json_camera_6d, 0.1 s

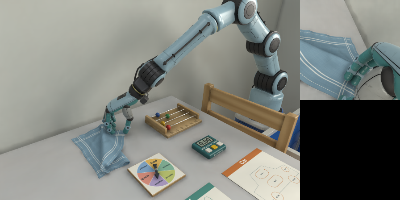R -123 117 888, -3 89 45, -100 -4 1, 30, tips 18 31 148, 25 80 149, 5 80 149, -15 80 145, -32 82 130. Camera 1267, 1 -89 -45
{"arm": {"position": [-0.123, 0.117, 0.888], "rotation": [-0.029, 0.448, -0.893, -0.999, -0.037, 0.014], "gripper": 0.030, "thumb": [0.018, 0.031, 0.148], "index": [0.025, 0.080, 0.149], "middle": [0.005, 0.080, 0.149], "ring": [-0.015, 0.080, 0.145], "little": [-0.032, 0.082, 0.130]}}

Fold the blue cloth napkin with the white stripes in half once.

{"arm": {"position": [-0.123, 0.126, 0.891], "rotation": [-0.030, 0.446, -0.894, -0.999, -0.040, 0.013], "gripper": 0.031, "thumb": [0.018, 0.031, 0.148], "index": [0.025, 0.079, 0.149], "middle": [0.005, 0.080, 0.149], "ring": [-0.015, 0.080, 0.145], "little": [-0.032, 0.083, 0.130]}}
